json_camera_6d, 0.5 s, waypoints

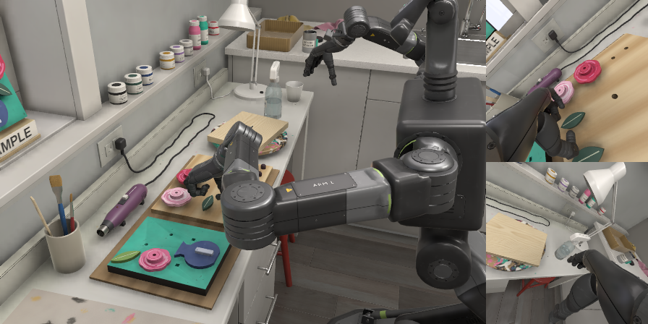R 253 -278 1517, -1 87 49, -66 -38 65, 96, tips 15 -12 123, 21 106 124, 4 106 125, -13 107 122, -28 104 102. L -94 96 1210, 1 87 50, 95 15 -27, 30, tips 16 -16 107, 16 -78 107, 6 -43 74, -10 -40 66, -22 -39 59. Base. Camera 1500, 1 -87 -50
{"right": {"position": [0.253, -0.278, 1.517], "rotation": [-0.751, 0.322, -0.576, -0.660, -0.375, 0.651], "gripper": 0.096, "thumb": [0.015, -0.012, 0.123], "index": [0.021, 0.106, 0.124], "middle": [0.004, 0.106, 0.125], "ring": [-0.013, 0.107, 0.122], "little": [-0.028, 0.104, 0.102]}, "left": {"position": [-0.094, 0.096, 1.210], "rotation": [0.308, -0.475, 0.825, 0.952, 0.147, -0.270], "gripper": 0.030, "thumb": [0.016, -0.016, 0.107], "index": [0.016, -0.078, 0.107], "middle": [0.006, -0.043, 0.074], "ring": [-0.010, -0.040, 0.066], "little": [-0.022, -0.039, 0.059]}, "base": [0.000, 0.000, 0.000]}

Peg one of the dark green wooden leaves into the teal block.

{"right": {"position": [0.253, -0.278, 1.516], "rotation": [-0.751, 0.322, -0.576, -0.660, -0.375, 0.651], "gripper": 0.096, "thumb": [0.015, -0.012, 0.123], "index": [0.021, 0.106, 0.124], "middle": [0.004, 0.106, 0.125], "ring": [-0.013, 0.107, 0.122], "little": [-0.028, 0.104, 0.102]}, "left": {"position": [-0.093, 0.118, 1.223], "rotation": [0.307, -0.475, 0.825, 0.952, 0.147, -0.270], "gripper": 0.021, "thumb": [0.017, -0.020, 0.107], "index": [0.017, -0.071, 0.107], "middle": [0.007, -0.043, 0.074], "ring": [-0.010, -0.040, 0.067], "little": [-0.021, -0.039, 0.059]}, "base": [0.000, 0.000, 0.000]}
